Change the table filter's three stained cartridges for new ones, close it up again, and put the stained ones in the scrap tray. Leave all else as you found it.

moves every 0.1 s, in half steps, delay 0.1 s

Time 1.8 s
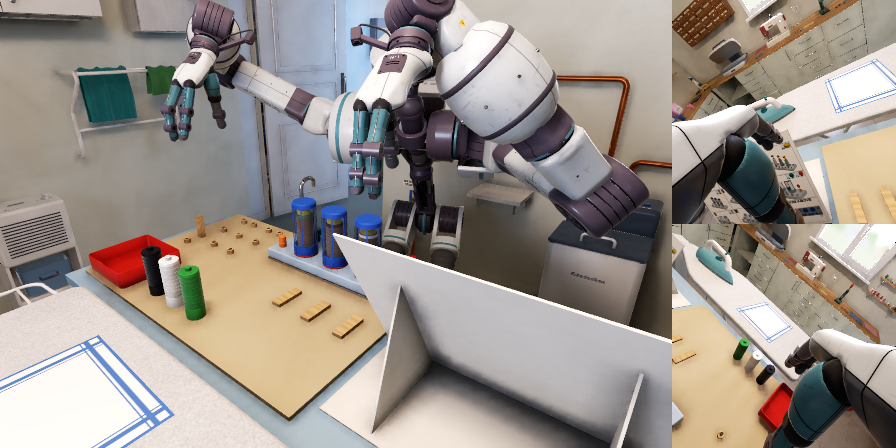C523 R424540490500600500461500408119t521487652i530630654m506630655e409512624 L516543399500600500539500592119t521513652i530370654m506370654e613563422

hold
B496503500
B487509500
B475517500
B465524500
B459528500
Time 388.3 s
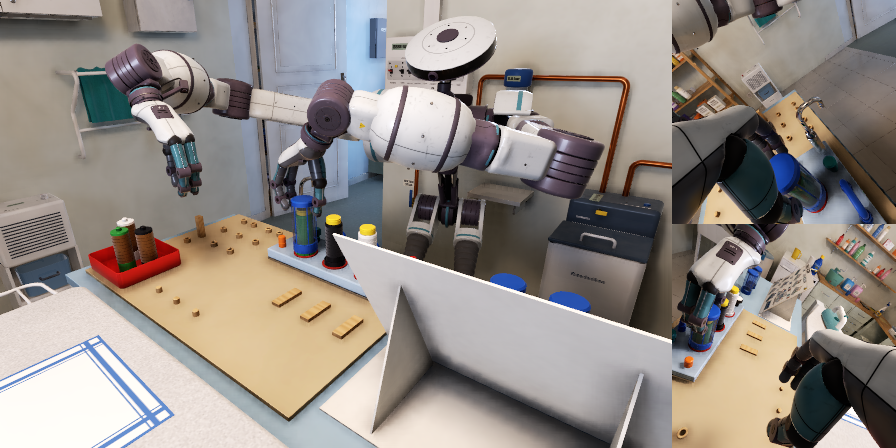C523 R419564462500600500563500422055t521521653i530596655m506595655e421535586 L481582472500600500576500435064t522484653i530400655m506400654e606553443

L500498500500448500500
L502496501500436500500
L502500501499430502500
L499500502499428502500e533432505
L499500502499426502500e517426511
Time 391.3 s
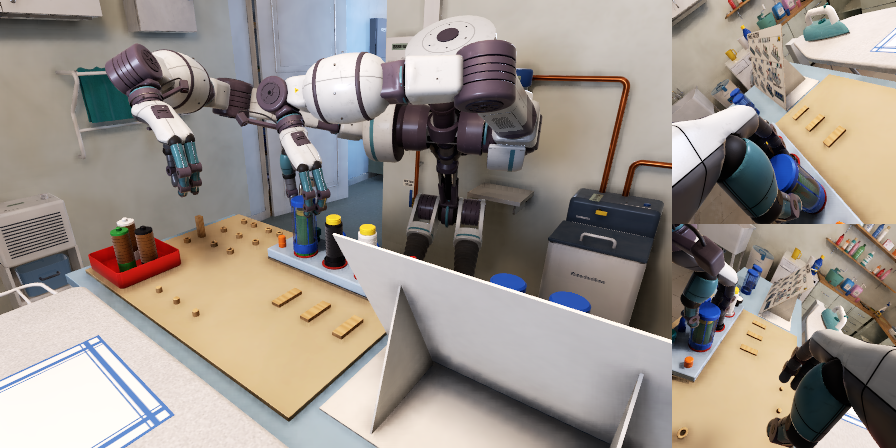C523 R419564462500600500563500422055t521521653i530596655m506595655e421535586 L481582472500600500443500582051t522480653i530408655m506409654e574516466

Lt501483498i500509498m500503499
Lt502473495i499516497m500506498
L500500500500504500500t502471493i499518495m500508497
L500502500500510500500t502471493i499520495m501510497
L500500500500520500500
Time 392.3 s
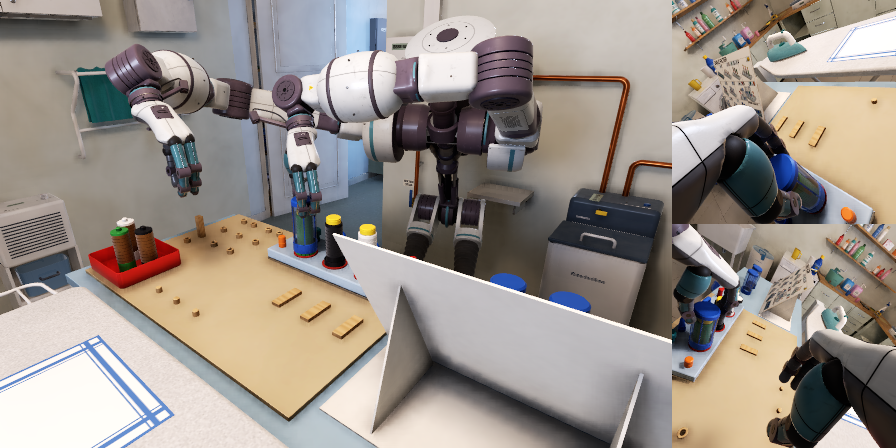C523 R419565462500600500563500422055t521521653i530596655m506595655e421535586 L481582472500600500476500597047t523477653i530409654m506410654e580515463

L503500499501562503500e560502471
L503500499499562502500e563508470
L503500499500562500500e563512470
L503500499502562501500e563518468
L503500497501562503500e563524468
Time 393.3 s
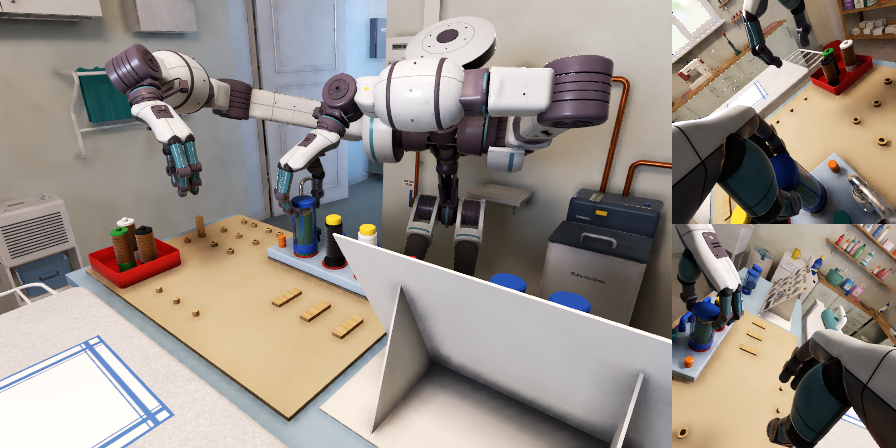C523 R419564462500600500563500422055t521521653i530596655m506595655e421535586 L481582472501600499580500560047t523477653i530409654m506410654e610523448

L502500496502562501500e536544481
L502500496502562501500e529550482
L502500496502562501500e520550484
L500498496502562501500e510550487
L500500496502562501500e496556490
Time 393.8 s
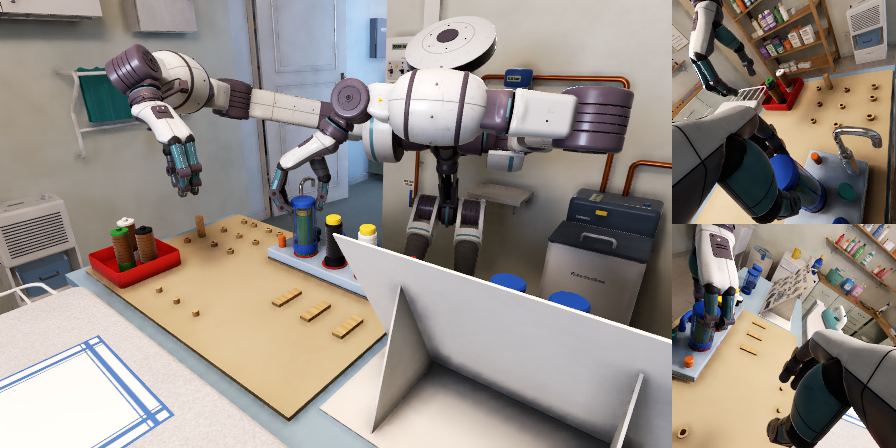C523 R419564462500600500563499422055t521521653i530596655m506595655e421535586 L481582472500600499600500505047t523477653i530409654m506410654e617534443

L500500496503562499500e483556493
L500498496503560499500t499471493e476550496
L500500496502558501500e468546499
L500500496502550501500e464538502
L497500497501542498500
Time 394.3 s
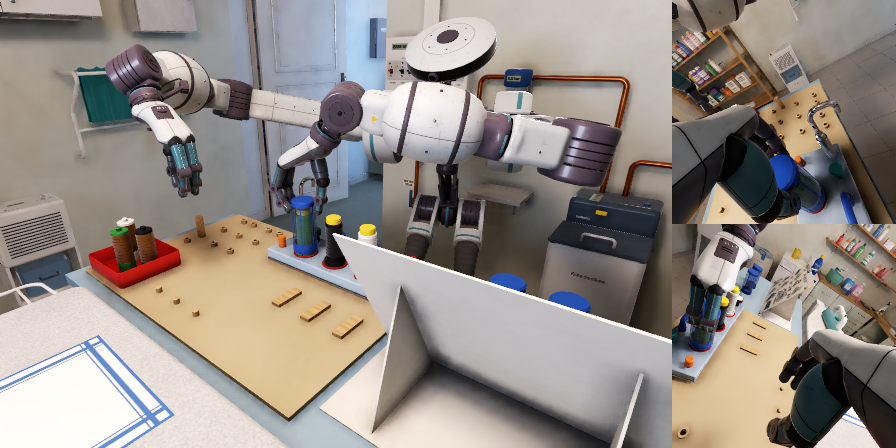C523 R419564462500600500563500422055t521521653i530596655m506595655e421536586 L481582472499600500587500451047t523477653i530409654m506410654e613548442

L497500497501534498500
L497500497500524500500
L498500495500514500500
hold
hold
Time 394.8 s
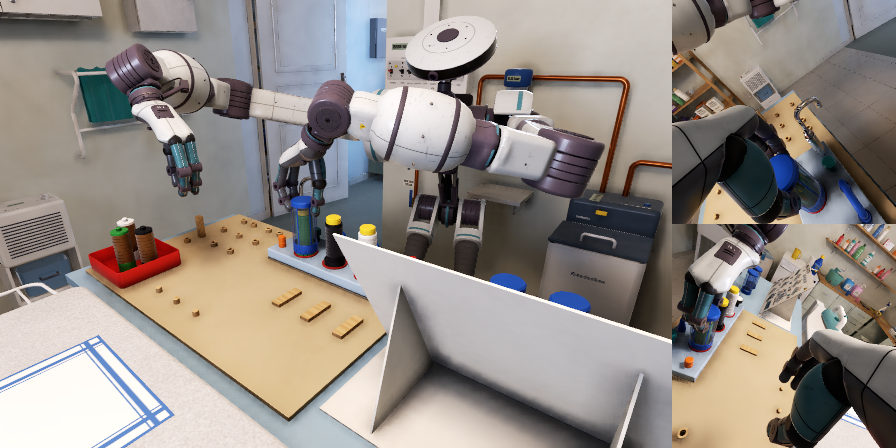C523 R419564462500600500563500422055t521521653i530596655m506595655e421535586 L481582472500600500573500432047t523477653i530409654m506410654e607553443

L497500497
hold
Lt499485497i500510498m500505499
Lt501500500i500501500m500501500
Lt500501500i500499500m500499500
hold
Lt499500500i499499500m500499500
Lt499500500m500499500
Lt499504500i500495500m500495500
Lt498507500i500492500m500492500
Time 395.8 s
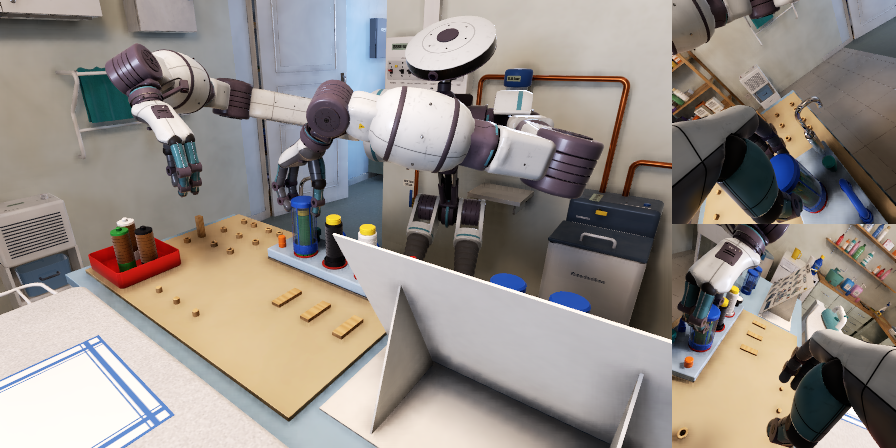C523 R419564462500600500563500422055t521521653i530596655m506595655e421535586 L481582472500600500573500432052t523479653i530407655m506409654e606553443

Lt498506500i500492500
Lt499502500i500497500m500496500
Li500501500
Lt500499500
L500500500500494500500t500499500
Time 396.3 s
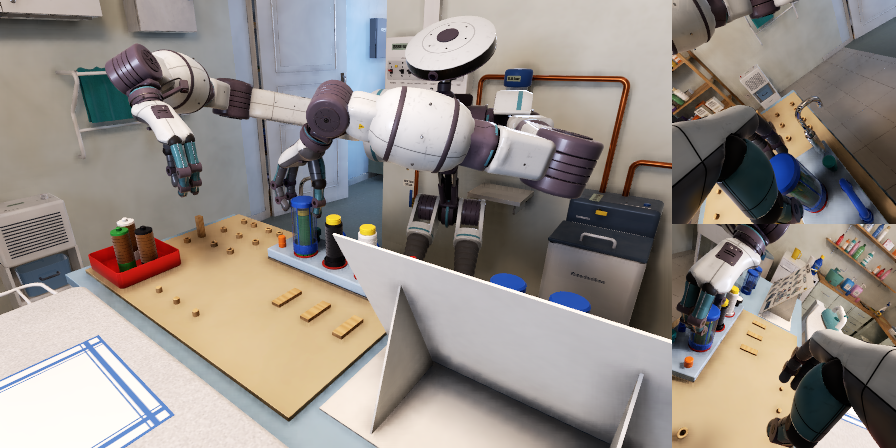C523 R419564462500600500563500422055t521521653i530596655m506595655e421535586 L481582472500600500574500432065t522485653i530400655m506400654e606553443

L500500500500480500500
L500498500500464500500e530474495
L500498500500448500500e539460495
L502498501500436500500e545450497
L502500501499430502500e543442501
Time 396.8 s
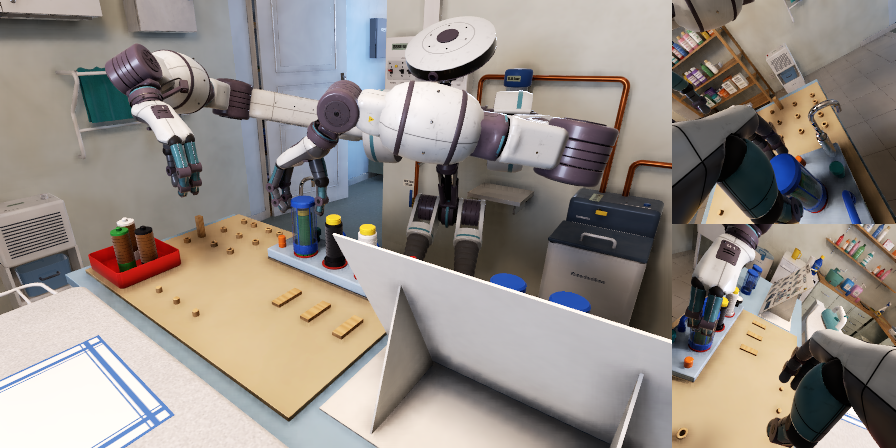C523 R419565462500600500563500422055t521521653i530596655m506595655e421535586 L481582472501600500591499459064t522484653i530400655m506400654e611548442

L502496501499428502500e533432505
L502502501499428502500e518436510
L500500500499426502500e501458509
L499498502499422502500e477502503
L499502502500416500500e456510505
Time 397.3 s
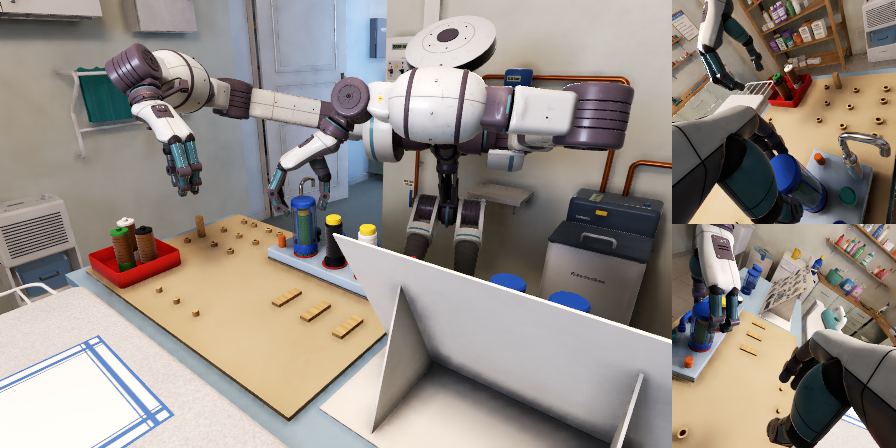C523 R419564462500600500563500422055t521521653i530596655m506595655e421535586 L481582472500600501596500527064t522484653i530400655m506400654e617533444

L498502499498410499500
L497498501496408498500
L498498504496408498500e421452534
L499498502496408498500e414440544
L498498499497406497500e410448549
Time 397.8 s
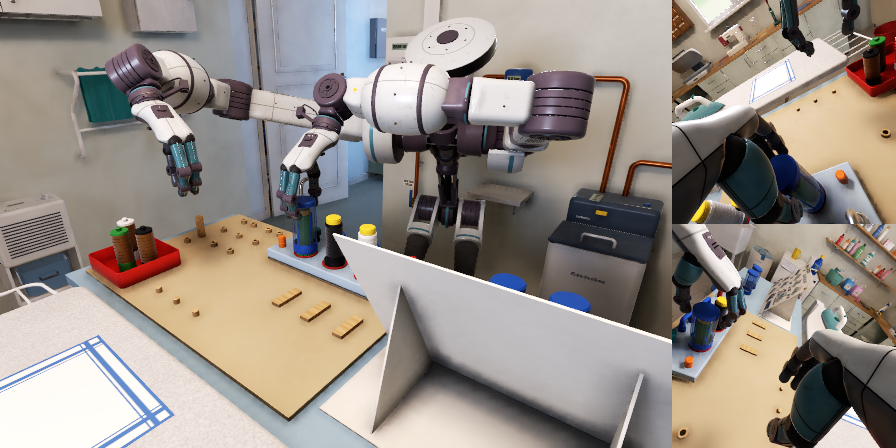C523 R419564462500600500563500422055t521521653i530596655m506595655e421536586 L481582472499600501544499590064t522484653i530400655m506400654e602529448

L500500500497408497500e410452553
L499502502497408497500e413444561
L499498502499408497500e418454561
L499498502499420497500e431486545
L497500501499444497500e452504527
